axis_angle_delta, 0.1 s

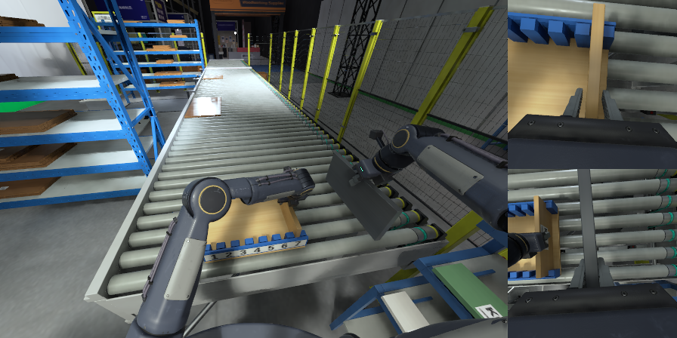R 491 -350 453, 41 7 -91, 18 -98 1, 18. L 569 -141 267, 42 7 -90, 15 -99 0, 34. Base. Head 0 37. Camera 60 -2 836, 80 0 -61, 0 -100 0

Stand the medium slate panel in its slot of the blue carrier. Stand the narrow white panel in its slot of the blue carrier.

right position: 0.0 0.0 0.1; rotation: -0.89 -0.44 -0.12 0.1; gripper: 0.0
left position: 0.0 0.0 2.5
base: 0.0 0.0 0.0
